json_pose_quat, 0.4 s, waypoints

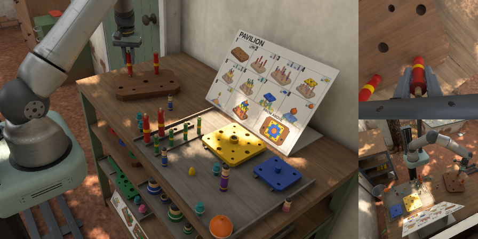R 498 374 966, 0 0 -100, -74 67 0, 21. Base. Camera -2 -743 1533, 46 67 -59, 83 -56 0
{"arm": {"position": [0.498, 0.374, 0.966], "rotation": [0.001, -0.407, 0.914, 0.000], "gripper": 0.021}, "base": [0.000, 0.000, 0.000]}

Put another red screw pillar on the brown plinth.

{"arm": {"position": [0.498, 0.373, 0.962], "gripper": 0.001}}
